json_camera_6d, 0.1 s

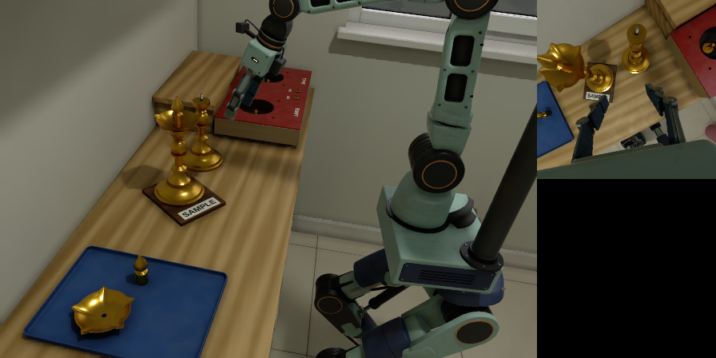R -71 -182 1134, -40 66 64, 41 -49 77, 82. Base. Camera 739, 9 -82 -57
{"arm": {"position": [-0.071, -0.182, 1.134], "rotation": [-0.822, -0.565, 0.071, 0.407, -0.494, 0.768], "gripper": 0.082}, "base": [0.000, 0.000, 0.000]}

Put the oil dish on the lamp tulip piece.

{"arm": {"position": [-0.061, -0.154, 1.099], "rotation": [-0.855, -0.518, 0.016, 0.325, -0.513, 0.794], "gripper": 0.086}, "base": [0.000, 0.000, 0.000]}
